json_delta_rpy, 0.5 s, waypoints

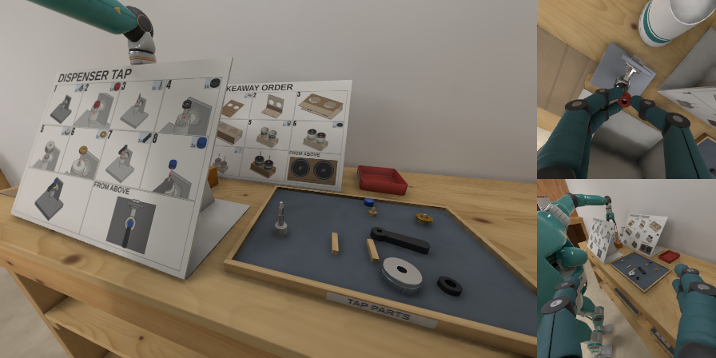R 335 -249 1169, 11 95 -29, 99 -13 -3, 126, tips 0 -75 146, 12 74 147, -12 74 147. L 300 694 1007, 0 -1 -100, 87 -49 0, 10, tips 0 14 145, 12 -13 147, -12 -14 147. Base. Head 48 22. Camera 170 69 1062, 62 69 -37, 74 -67 0

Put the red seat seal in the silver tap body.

{"right": {"position": {"x": -0.2, "y": 0.0, "z": 0.1}, "rotation": {"roll": 0.2, "pitch": 0.0, "yaw": -0.3}}, "left": {"position": {"x": -3.1, "y": 1.2, "z": -12.4}, "rotation": {"roll": 0.1, "pitch": -0.1, "yaw": -0.1}, "grip": 0.00, "thumb": {"thumb_x": 0.0, "thumb_y": -5.4, "thumb_z": -2.1}, "index": {"index_x": 0.0, "index_y": 4.2, "index_z": -1.3}, "middle": {"middle_x": 0.0, "middle_y": 6.4, "middle_z": -2.2}}, "base": {"forward": 0.1, "left": -0.1, "turn_left": 0.0}}
